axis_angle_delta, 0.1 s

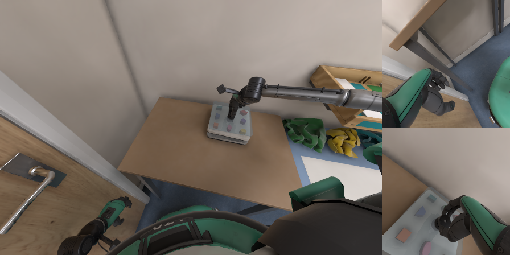R 480 -350 918, 0 1 -100, 89 -46 0, 27, tips 14 26 124, 24 66 125, 6 69 125, -10 42 56, -22 41 51. L 245 238 644, 0 1 -100, -88 47 1, 40, tips 15 -19 125, 21 -74 125, 4 -74 125, -12 -75 122, -27 -77 109. Base. Camera 105 -22 1351, 60 -19 -78, -28 -96 2

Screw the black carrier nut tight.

right position: 0.0 -0.1 0.0; rotation: -0.01 0.02 -1.00 27.5; gripper: 1.2; thumb: 0.5 3.7 -1.6; index: -0.3 -2.0 -0.7; middle: -0.1 -2.2 -0.9; ring: 0.0 0.1 -0.1; little: 0.0 0.0 0.0
left position: 0.0 0.0 0.0; thumb: 0.1 0.0 -0.1; index: 0.0 0.0 0.0; middle: 0.0 -0.1 0.0; ring: 0.0 0.0 0.0; little: 0.0 0.0 0.0
base: 0.0 0.0 0.0
